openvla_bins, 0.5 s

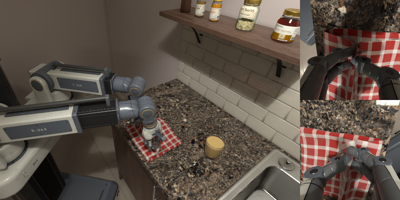R 25 201 839, 16 71 69, -73 56 -41, 0, tips 0 -7 146, 12 3 147, -12 5 146. L -64 112 950, -4 69 72, 86 -35 38, 0, tips 0 8 144, 12 -1 145, -12 -2 146. Camera 744, 2 -79 -61

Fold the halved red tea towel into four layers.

170 118 154 146 147 104 1 128 128 128 128 128 128 128 128 128 170 117 154 146 157 97 0 128 128 128 128 128 128 128 128 128
